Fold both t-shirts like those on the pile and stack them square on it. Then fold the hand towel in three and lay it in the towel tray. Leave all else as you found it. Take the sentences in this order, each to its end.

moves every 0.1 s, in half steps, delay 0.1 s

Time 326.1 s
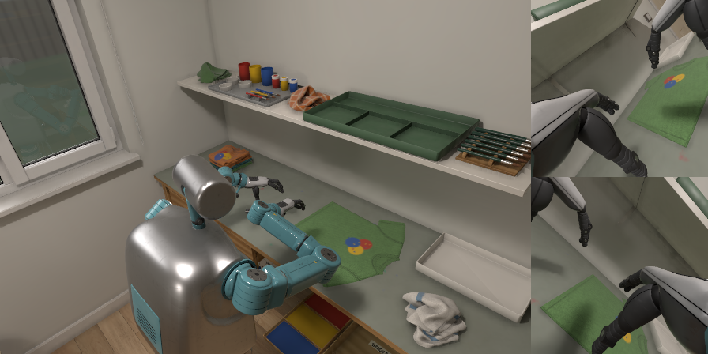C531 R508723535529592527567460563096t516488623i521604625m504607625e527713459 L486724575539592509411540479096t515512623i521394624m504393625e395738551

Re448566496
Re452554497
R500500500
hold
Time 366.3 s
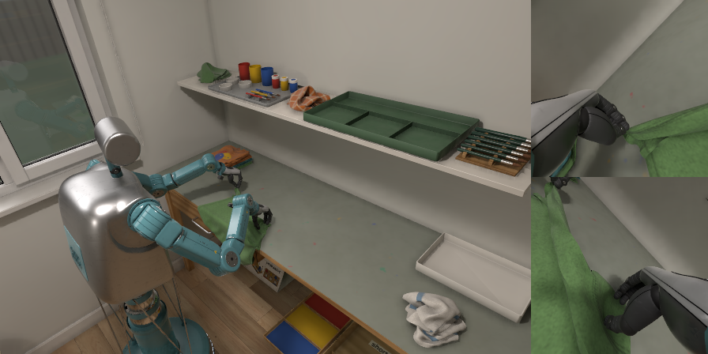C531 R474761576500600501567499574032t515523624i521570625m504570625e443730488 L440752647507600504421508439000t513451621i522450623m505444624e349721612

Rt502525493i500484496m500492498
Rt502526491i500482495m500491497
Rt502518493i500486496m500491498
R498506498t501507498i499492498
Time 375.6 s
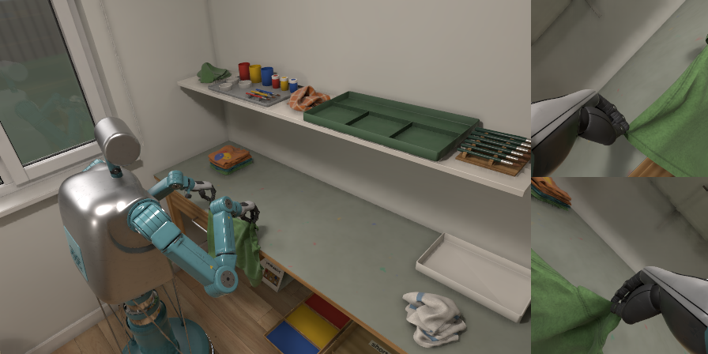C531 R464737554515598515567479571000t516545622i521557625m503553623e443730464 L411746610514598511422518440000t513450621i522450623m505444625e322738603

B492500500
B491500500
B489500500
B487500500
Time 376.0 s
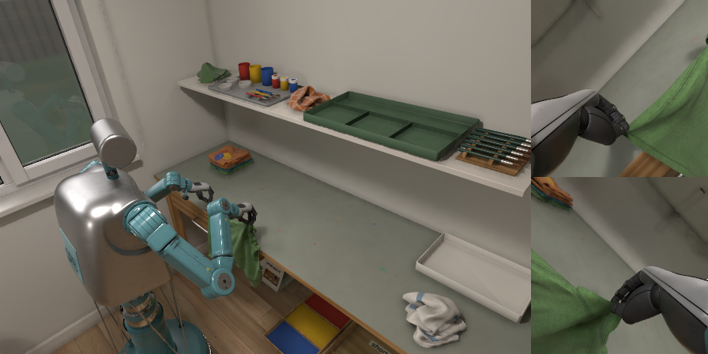C531 R462737551515598515567479571000t516545622i521557625m503553623e440730462 L409746607514598511422518440000t513450621i522450623m505444625e320738600

B487500500
B486500500
B485500500
B485500500
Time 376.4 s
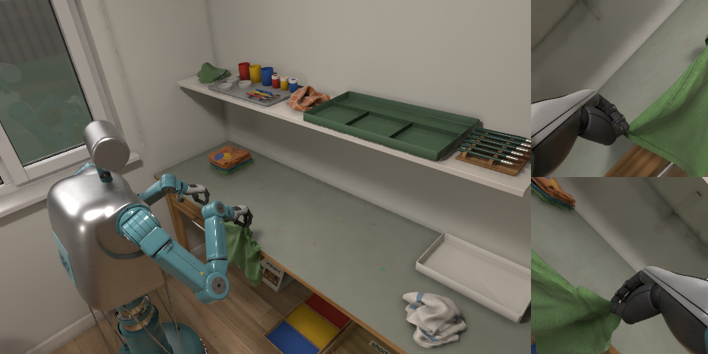C531 R457737547515598515567479571000t516545622i521557625m503553623e436730458 L404746603514598511422518440000t513450621i522450623m505444625e315738596

B484500500
B484500500
B484500500
B485500500
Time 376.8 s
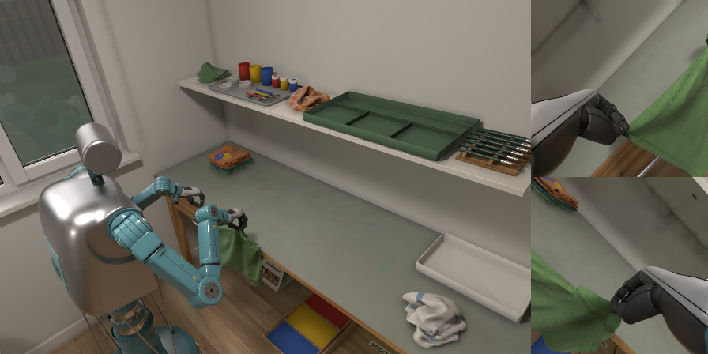C531 R452737543515598515567479571000t516545622i521557625m503553623e431730453 L399746599514598511422518440000t513450621i522450623m505444625e310738592

B485500500
B485500500
B486499500
B487499500
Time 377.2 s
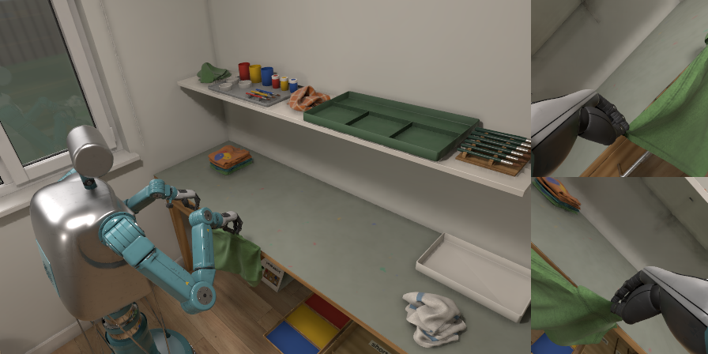C531 R447737537515598515567479571000t516545622i521557625m503553623e426730448 L393746593514598511422518440000t513450621i522450623m505444625e305738587

B489500500
B490500500
B491500500
B492500500
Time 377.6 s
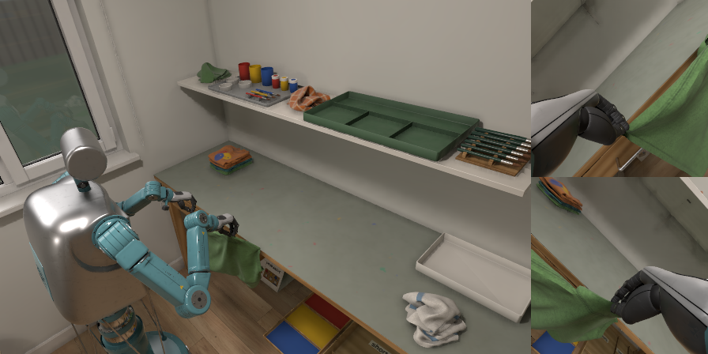C531 R443737534515598515567479571000t516545622i521557625m503553623e422730445 L390746590514598511422518440000t513450621i522450623m505444625e302738583

L500500500 B494500500
B496500501
hold
hold
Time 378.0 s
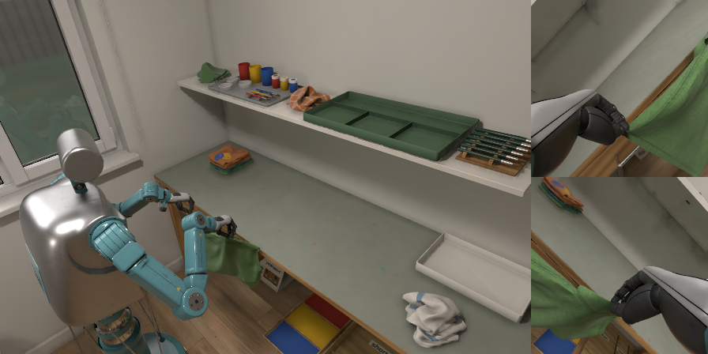C531 R442737533515598515567479571000t516545622i521557625m503553623e420730443 L388746588514598511422518440000t513450621i522450623m505444625e299738582

hold
R500500500
hold
hold
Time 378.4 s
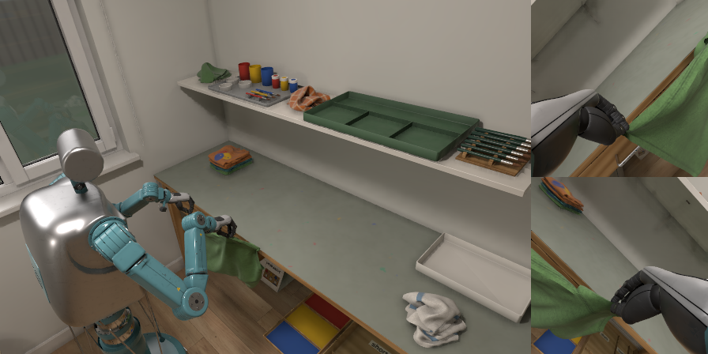C531 R442738533515598515567479571000t516545622i521557625m503553623e420730443 L388746589514598511422518440000t513450621i522450623m505444625e299738582

hold
hold
hold
hold
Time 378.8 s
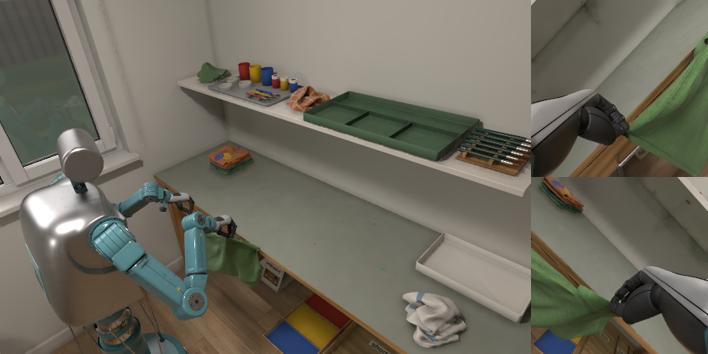C531 R442738533515598515567479571000t516545622i521557625m503553623e420730443 L388746589514598511422518440000t513450621i522450623m505444625e299738581

hold
hold
hold
hold
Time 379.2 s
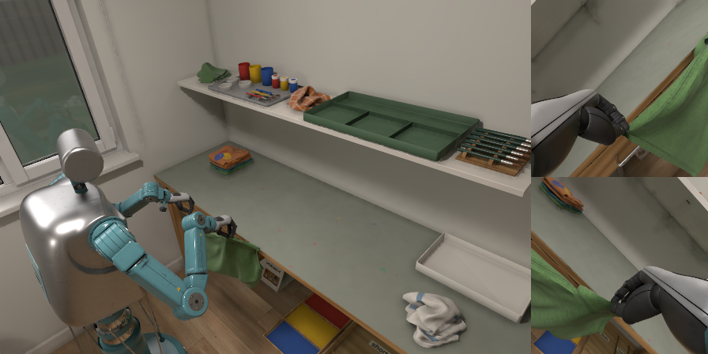C531 R442738533515598515567479571000t516545622i521557625m503553623e420730443 L388746589514598511422518440000t513450621i522450623m505444625e299738581

hold
hold
R496520497497500504500 L497520495498500502500
R493542493493500507500 L493540493495500505500
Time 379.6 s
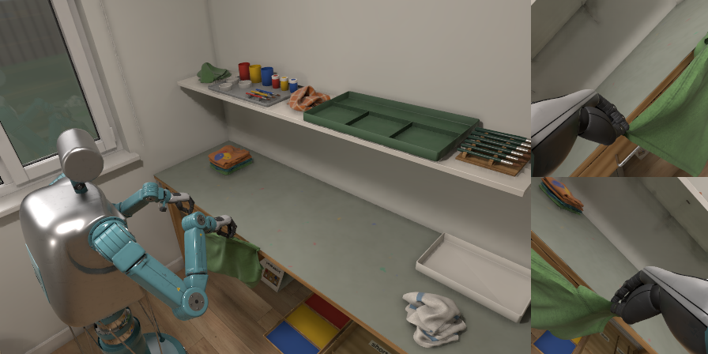C531 R442738533515598515567479571000t516545622i521557625m503553623e420730443 L388747588514598511422518440000t513450621i522450623m505444625e299738581

R492550490490500508500 L493550495495500507500
R493548493492500509500 L494550497495500507500
R493552493492500509500 L494550497495500505500
R493548493493500507500 L493548495495500505500
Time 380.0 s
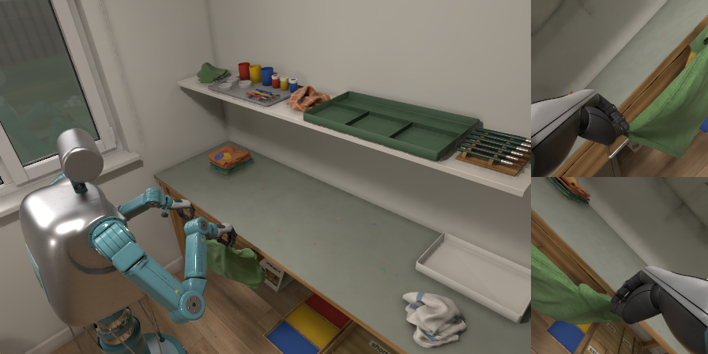C531 R440747531509599510568486572000t516545622i521557625m503553623e418731441 L387756587509599507422512439000t513450621i522450623m505444625e296739579

R495530495495500505500 L494530497
hold
R500502500 L500500500
hold
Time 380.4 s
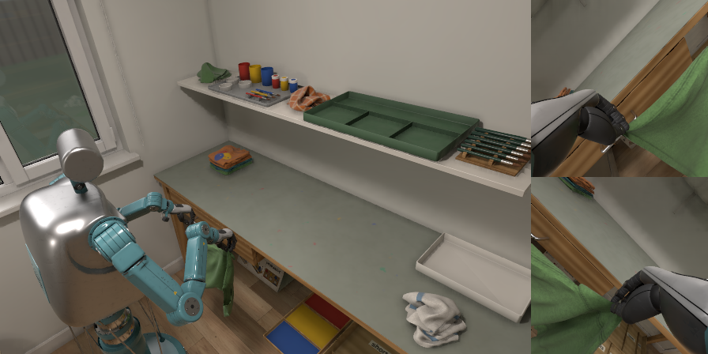C531 R439754530506600506568492573000t516545622i521557625m503553623e416732440 L386762587507600505421509439000t513450620i522450623m505444625e294740578

hold
hold
hold
hold
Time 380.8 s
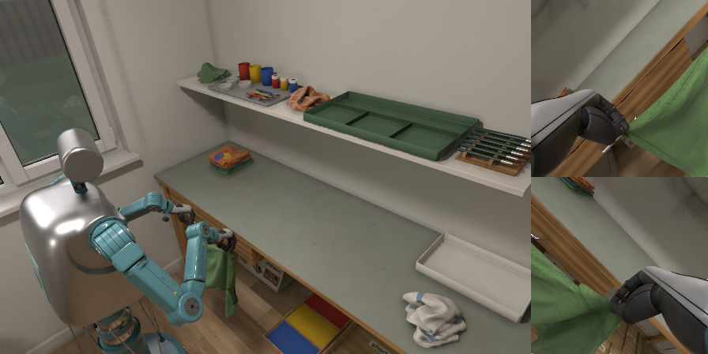C531 R439754530506600506568492573000t516545622i521557625m503553623e416732440 L386762586507600505421509439000t513450620i522450623m505444625e294740578

B498500500
B496500500
B494500500
B492500500
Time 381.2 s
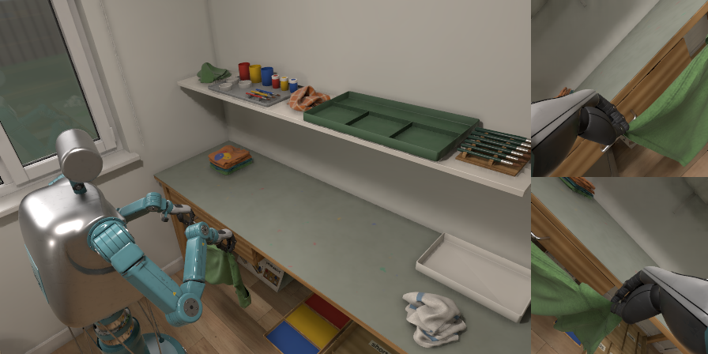C531 R438754529506600506568492573000t516545622i521557625m503553623e415732439 L385762586507600505421509439000t513450620i522450623m505444625e294740577

B491500500
B489500500
B487500500
B486500500
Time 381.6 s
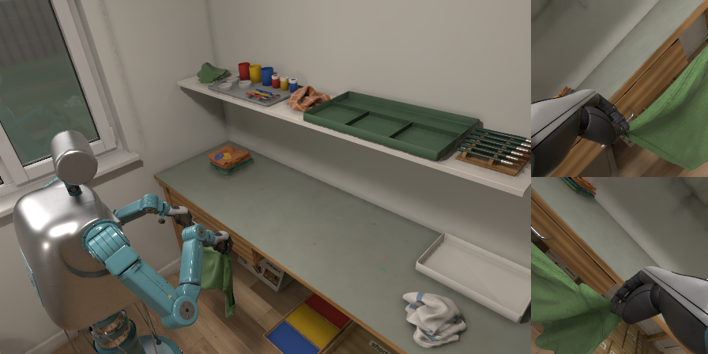C531 R435754526506600506568492573000t516545622i521557625m503553623e412732436 L382762583507600505421509439000t513450620i522450623m505444625e291740574

B486500500
B485500500
B485500499
B485500499
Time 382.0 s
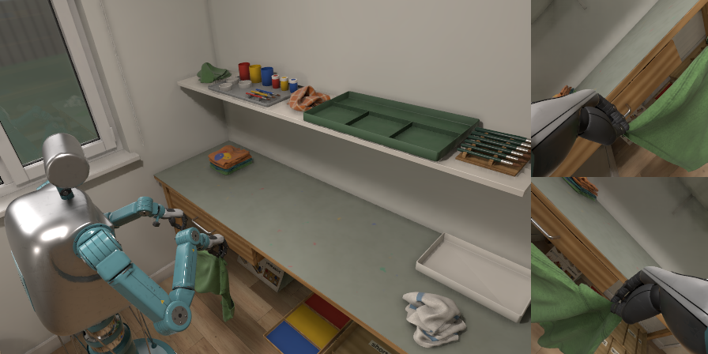C531 R430754522506600506568492573000t516545622i521557625m503553623e408732432 L377762578507600505421509439000t513450620i522450623m505444625e286740570

B485500500
B485500500
B486500500
B488500500
